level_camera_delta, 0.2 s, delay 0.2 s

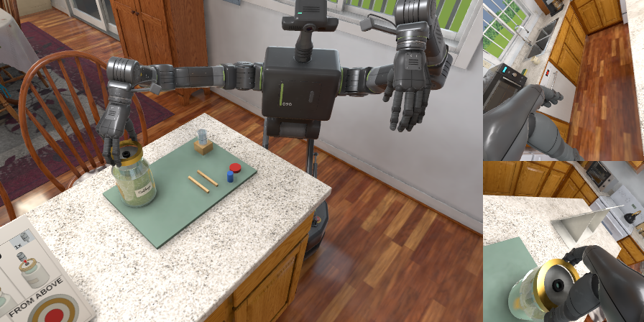R -335 630 720, 0 100 0, -29 0 -96, 86, tips 15 -5 125, 24 97 125, 6 97 125, -10 43 56, -22 42 51. L 357 455 664, 0 100 0, 12 0 99, 96, tips 15 12 123, 21 -106 124, 4 -106 125, -13 -107 122, -28 -104 102. Base. Camera 832, 0 68 73, 100 0 0

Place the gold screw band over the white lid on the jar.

R500509501500500500485t500521502i499488502m500490500r500500500l501499501 L500500500 B500500500
